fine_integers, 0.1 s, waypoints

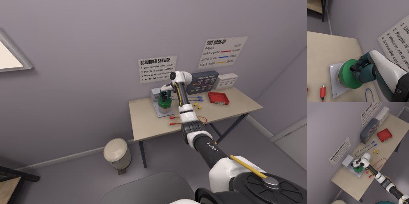R 606 -263 140, 0 0 -100, 68 73 0, 10, tips 17 34 124, 22 59 125, 4 58 125, -13 56 122, -28 55 110. Base. Camera 78 -27 658, 69 -19 -70, -27 -96 0
60632,-26258,13955,-11476,-29222,27,983,1729,3362,12396,2184,5927,12543,387,5762,12532,-1260,5588,12151,-2777,5478,10964,0,0,0

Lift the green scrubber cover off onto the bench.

60665,-26287,16118,-11503,-29202,-11,0,1602,6067,11199,2019,4122,11776,454,4983,12162,-1192,5301,12044,-2757,5542,10962,-12,31,-1
